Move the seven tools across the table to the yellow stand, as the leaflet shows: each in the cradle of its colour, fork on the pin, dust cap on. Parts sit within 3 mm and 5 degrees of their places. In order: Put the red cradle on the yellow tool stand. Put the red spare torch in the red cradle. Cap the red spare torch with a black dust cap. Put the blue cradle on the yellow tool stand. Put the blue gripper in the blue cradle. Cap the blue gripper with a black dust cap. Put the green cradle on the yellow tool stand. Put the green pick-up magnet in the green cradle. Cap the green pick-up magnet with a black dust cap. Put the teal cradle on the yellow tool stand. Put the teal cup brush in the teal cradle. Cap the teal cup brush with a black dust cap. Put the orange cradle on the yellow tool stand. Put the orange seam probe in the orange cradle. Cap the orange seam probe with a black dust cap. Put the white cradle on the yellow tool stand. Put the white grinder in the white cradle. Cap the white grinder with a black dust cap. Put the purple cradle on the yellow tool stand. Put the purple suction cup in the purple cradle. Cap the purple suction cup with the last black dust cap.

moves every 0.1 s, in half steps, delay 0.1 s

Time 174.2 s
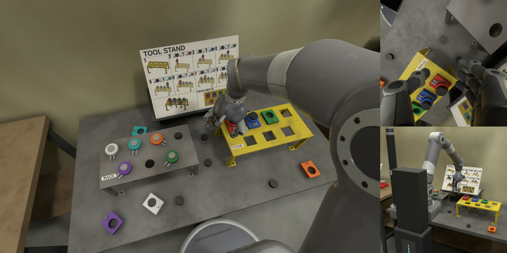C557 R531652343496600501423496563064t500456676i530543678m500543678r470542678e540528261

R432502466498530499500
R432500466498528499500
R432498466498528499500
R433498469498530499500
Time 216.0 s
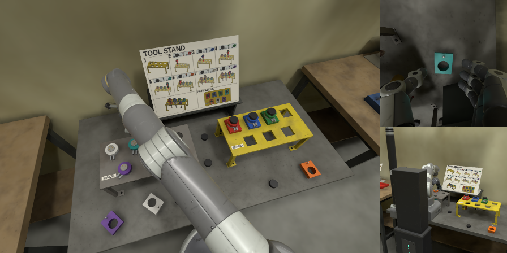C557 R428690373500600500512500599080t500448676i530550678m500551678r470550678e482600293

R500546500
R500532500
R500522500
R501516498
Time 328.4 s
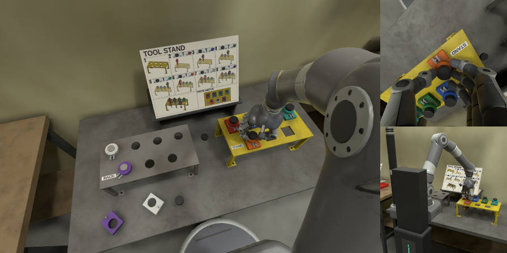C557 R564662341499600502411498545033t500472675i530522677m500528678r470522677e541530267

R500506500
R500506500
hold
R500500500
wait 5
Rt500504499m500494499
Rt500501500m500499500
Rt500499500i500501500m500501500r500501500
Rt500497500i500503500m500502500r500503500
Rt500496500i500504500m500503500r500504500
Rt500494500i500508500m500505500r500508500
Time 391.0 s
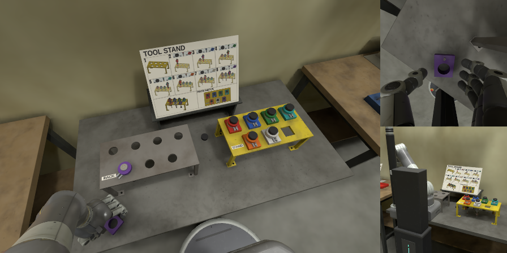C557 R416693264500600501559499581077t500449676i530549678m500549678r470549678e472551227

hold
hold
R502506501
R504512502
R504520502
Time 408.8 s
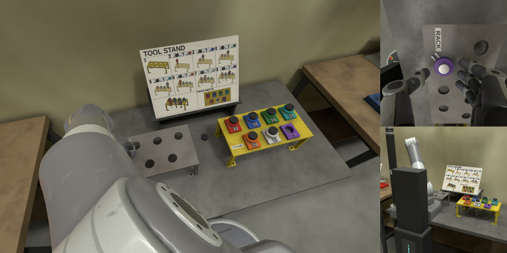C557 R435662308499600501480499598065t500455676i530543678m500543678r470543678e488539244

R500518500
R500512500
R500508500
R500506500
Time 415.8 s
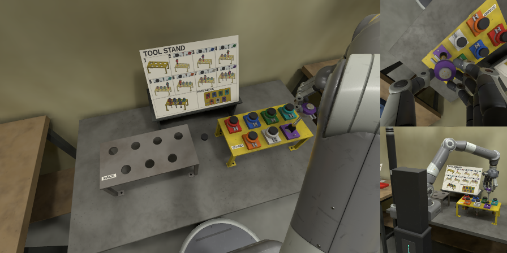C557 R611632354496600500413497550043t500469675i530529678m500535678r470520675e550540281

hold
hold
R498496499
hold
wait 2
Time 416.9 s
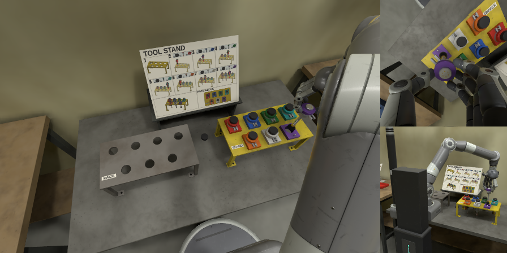C557 R611633355496600501414496550043t500469675i530529678m500535678r470520675e550540281

R502508501t500518495i500490498m500481495
R500506500
hold
hold
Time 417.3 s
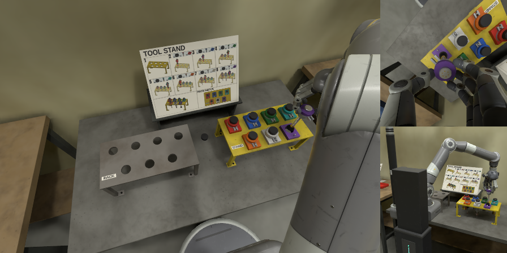C557 R611635355496600502414496551042t500469675i530529678m500535678r470520675e551541282

R500498500
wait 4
R499500497
R500504496
R500508496
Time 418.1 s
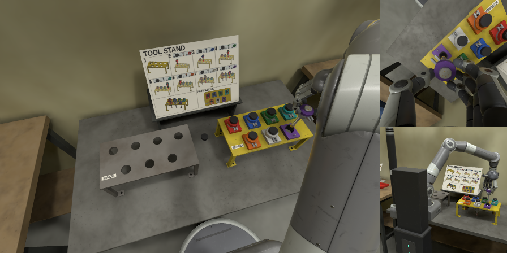C557 R611636355496600502414496551042t500469675i530529678m500535678r470520675e551541282

R501510498
R500510500
R499508502
R500508500
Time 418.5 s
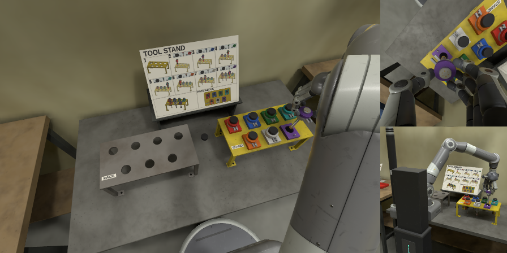C557 R611638354496600502414496551042t500469675i530529678m500535678r470520675e551541282

R502508501
R503508499
R500508500
R498510499
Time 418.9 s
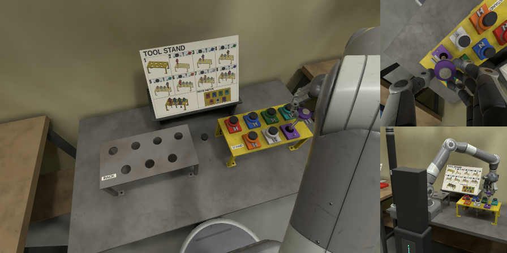C557 R611640355496600502414496551042t500469675i530529678m500535678r470520675e551542283

R498510499
R500510500
R500508500
R500508500
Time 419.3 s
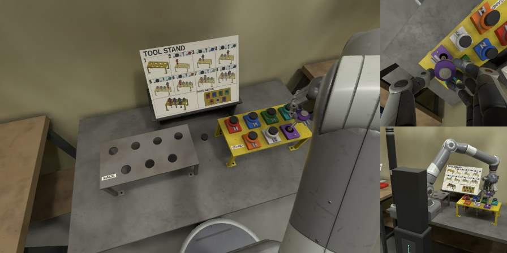C557 R611643355496600502414496551042t500469675i530529678m500535678r470520675e551543284

R498510499
R498510499
R500508500
R500508500
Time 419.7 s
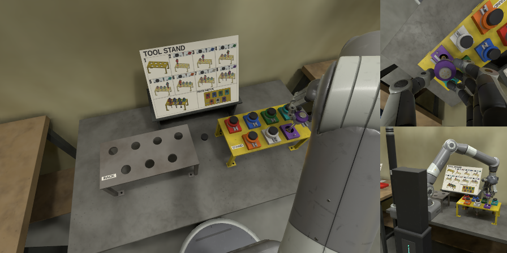C557 R611646355496600502414496551042t500469675i530529678m500535678r470520675e551543284

R500510500
R500508500
R501508498
R501508498
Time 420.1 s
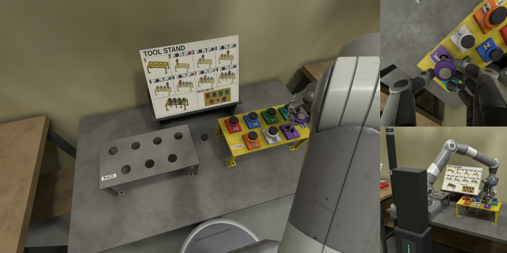C557 R611648355496600502414496551042t500469675i530529678m500535678r470520675e551544285

R500508500
R500508500
R498510499e494506508
R498510499
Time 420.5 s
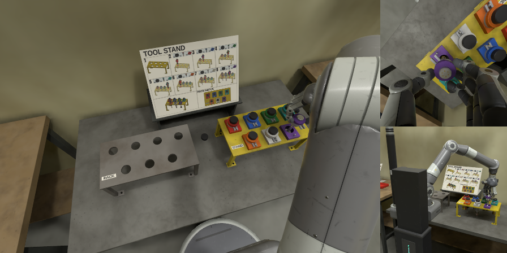C557 R611650355496600502414496551042t500469675i530529678m500535678r470520675e552545286

R498508499
R500506500
R502506501
R502508501
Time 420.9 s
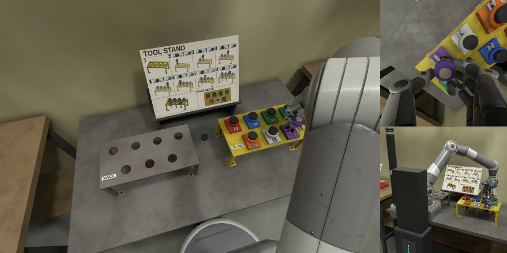C557 R611653355496600502414496551042t500469675i530529678m500535678r470520675e551546287

R500506500
hold
hold
Rt500517495m500480494
hold
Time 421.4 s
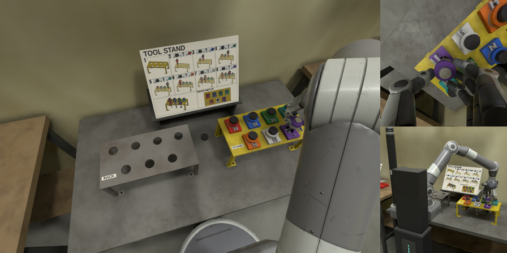C557 R611654355496600502414496551042t500469675i530529678m500535678r470520675e551546288

hold
R499500497
R499502497
R498506499
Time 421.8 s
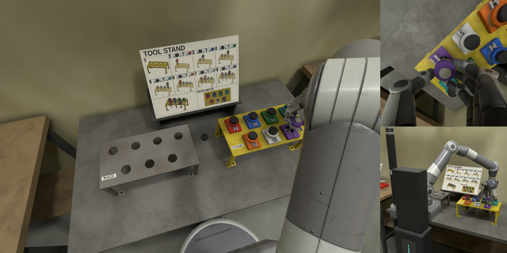C557 R611655355496600502414496551042t500469675i530529678m500534678r470520675e551546287

R498508499
R500510500
R501510498
R501510498
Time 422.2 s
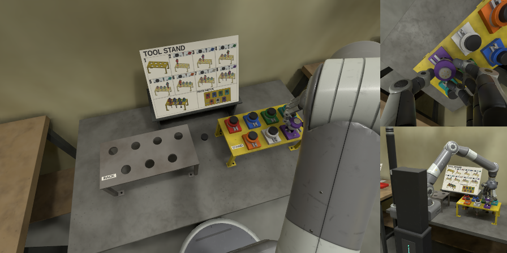C557 R611656355496600502414496551042t500469675i530529678m500534678r470520675e551547288

R500508500
R498508499
R498508499
R500508500
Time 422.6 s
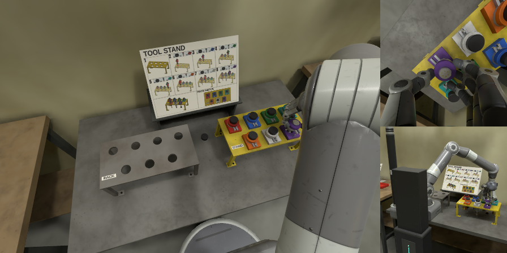C557 R611659355496600502414496551042t500469675i530529678m500534678r470520675e551548289

R500508500
R500510500
R500510500
R500508500
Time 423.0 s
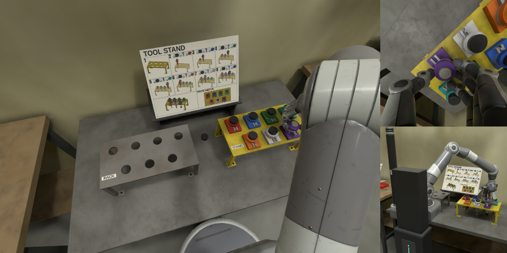C557 R611662355496600502414496551042t500469675i530529678m500534678r470520675e552548290

R501508498
R501508498
R500508500
R500508500
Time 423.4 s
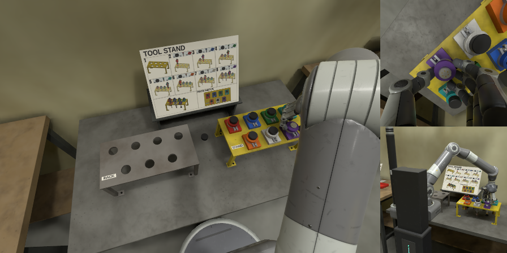C557 R611664355496600502414496551042t500469675i530529678m500534678r470520675e552549290

R501506498
R501502498
R500502500
R500504500
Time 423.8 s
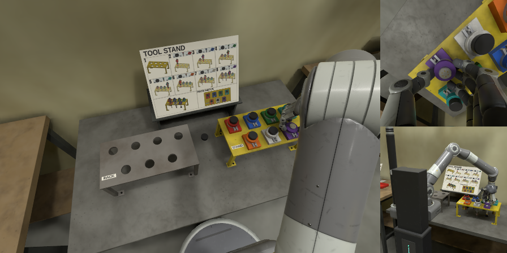C557 R611666355496600502414496551042t500469675i530529678m500534678r470520675e552550291

R501504498
hold
hold
R500498500
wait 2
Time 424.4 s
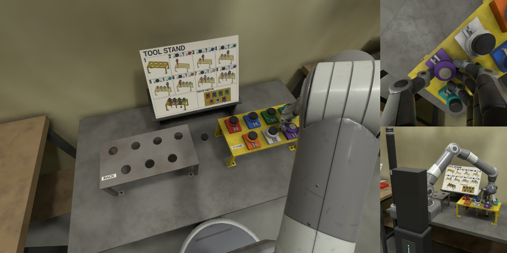C557 R611667355496600502414496551042t500469675i530529678m500534678r470520675e552550291

hold
R500500500t500510497i500494498m500488497
Rt500502500i500499500m500498500
Rt500499500i500501500m500501500r500501500
Rt500497500i500502500m500502500r500503500
Rt500496500i500503500m500503500r500505501
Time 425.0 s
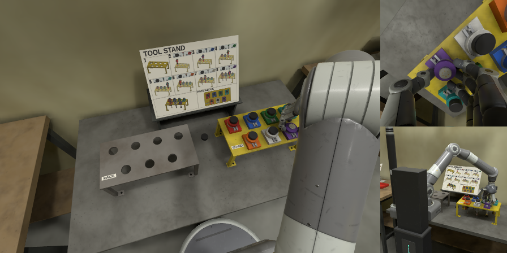C557 R611666355496600502414496551045t500468676i530530678m500536679r470520675e552550291

Rt500493500i500507500m500505500r500510501
Rt500488500i500512499m500509499r500517502
Rt500491500i500509500m500506499r500516502
Rm500501499
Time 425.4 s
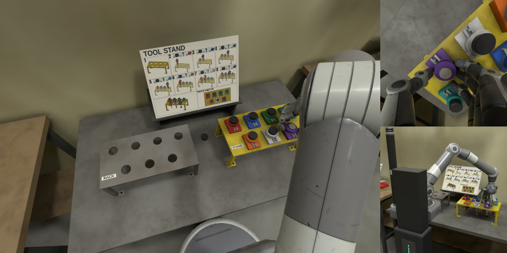C557 R611667355496600502414496551053t500463676i530535678m500540679r470526676e553550291

Rt500498500m500498500r500506501
hold
hold
R497496501m500499500
R495490502
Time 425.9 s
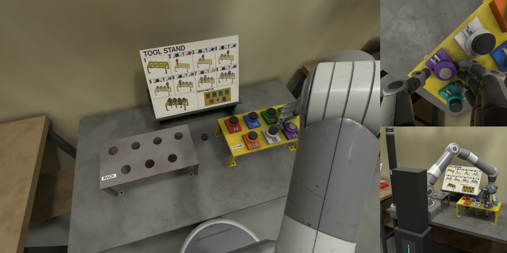C557 R611667355496600502414496551063t500456676i530542678m500542678r470541678e553550291

R495480502
R497470501
R500460500
R501454498500502500500
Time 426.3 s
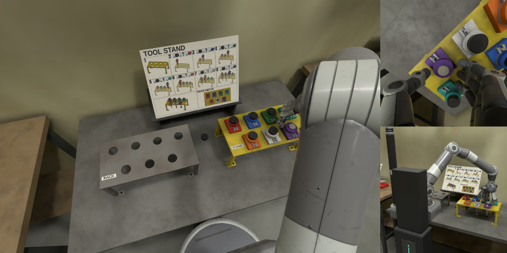C557 R610662355496600502414496551062t500456676i530542678m500542678r470541678e552548290

R496458500500506500500
R489468500500510500500
R482472501499520502500
R478472499499530502500
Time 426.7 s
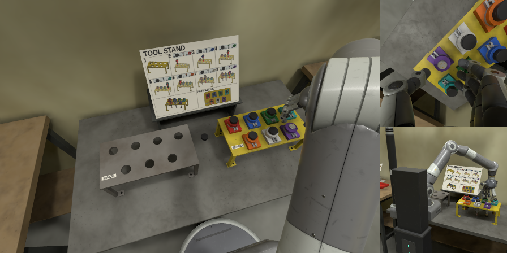C557 R609653355496600503416496555062t500456676i530542678m500542678r470541678e550545286

R475476498500536500500
R468482497500536500500e464494493
R463490499500534500500
R463496499499536502500
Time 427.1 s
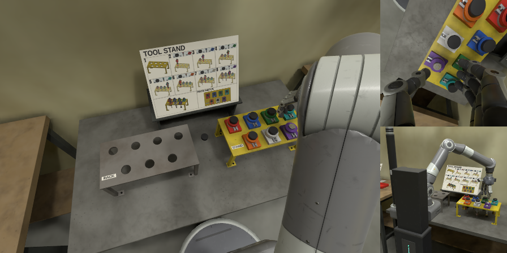C557 R603648355497600504433495574062t500456676i530542678m500542678r470541678e544543284

R465498500499536502500
R465500500500534500500
R465500500500534500500
R463500499499536502500
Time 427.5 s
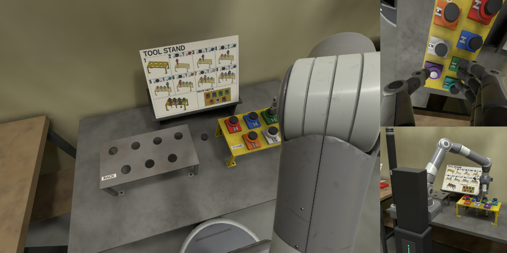C557 R595647355497600505456495590062t500456676i530542678m500542678r470541678e537542282

R465500500499536502500
R464500502500534500500
R464500502500534500500e461506499
R464500502499536502500
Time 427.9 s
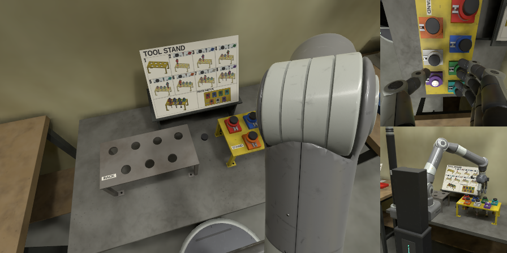C557 R587647355498600505483494598062t500456676i530542678m500542678r470541678e530541281

R464502502499536502500
R465500500500536500500
R463500499500534500500
R463500499499534502500
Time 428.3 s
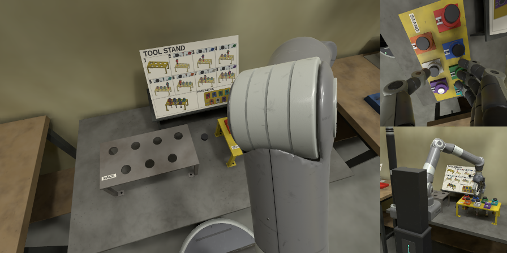C557 R579648355499600506511494599062t500456676i530542678m500542678r470541678e522543280

R465500500499536502500
R465500500499536502500
R463500499500534500500e460512496
R462500501500534500500
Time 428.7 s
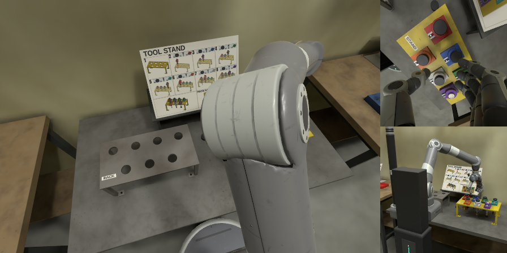C557 R571647356500600506539495592062t500456676i530542678m500542678r470541678e514544279

R462502501499536502500
R465502500499536502500
R465502500499534502500
R463500499499534502500
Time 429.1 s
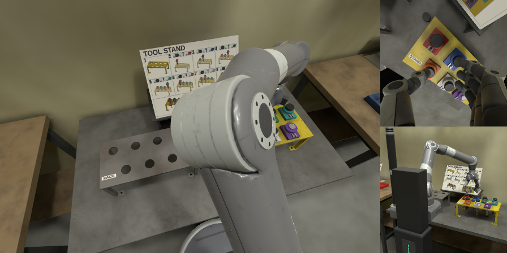C557 R563648356501600505563495578062t500456676i530542678m500542678r470541678e506547278

R463500499500536500500e459520493
R465500500500536500500
R465500500499534502500
R466500503501534503500
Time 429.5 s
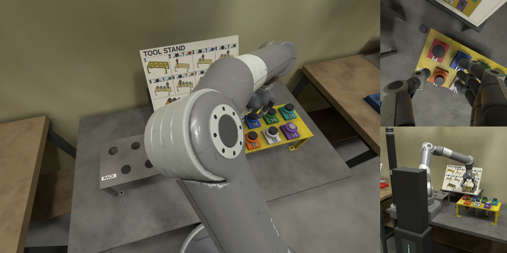C557 R554648356502600505582496557062t500456676i530542678m500542678r470541678e497551276

R464500502501534503500
R464500502499536502500e465528496
R464500502499536502500
R464500502499534502500
